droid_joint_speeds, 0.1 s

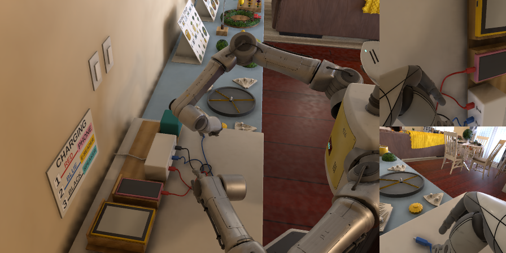R joints 96 38 -112 80 -77 102 30, 576 -232 850, 23 -37 -90, -85 -53 0, 10, tips 15 31 134, 16 69 136, 6 47 80, -11 43 71. L joints 61 68 -66 119 -112 40 9, 576 89 907, 53 -84 -14, -4 -20 98, 16, tips 15 -28 134, 16 -74 136, 7 -47 80, -11 -44 71. Torso joints 629. Base. Camera 461 921 1805, 12 -77 -63, -98 -17 2

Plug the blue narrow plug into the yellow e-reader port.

[-0.08, 0.02, -0.04, -0.15, -0.07, -0.04, -0.12, 0.90, 0.000, 0.000, 0.000, 0.000, 0.000, 0.000, 0.000, 0.000, 0.000, 0.000, 0.000, 0.000, 0.00, 0.00, 0.00, 0.00, 0.00, 0.00, 0.00, 0.84, 0.000, 0.000, 0.000, 0.000, 0.000, 0.000, 0.000, 0.000, 0.000, 0.000, 0.000, 0.000, 0.000, 0.000, 0.000, 0.00]
